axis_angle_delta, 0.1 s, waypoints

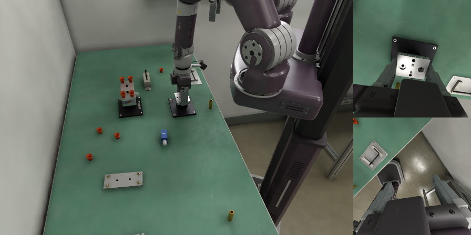R 322 -434 1066, 0 0 -100, 0 -100 0, 94. L 340 -2 878, 0 0 -100, 51 -86 0, 67. Base. Camera 74 808 1554, 25 -69 -68, -94 -34 -1

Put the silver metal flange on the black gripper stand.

right position: 0.0 0.0 0.0; rotation: -0.70 -0.71 -0.01 0.1
left position: 0.0 0.0 -0.4; rotation: -0.13 -0.19 -0.97 0.5; gripper: 5.7
base: 0.0 0.0 0.0
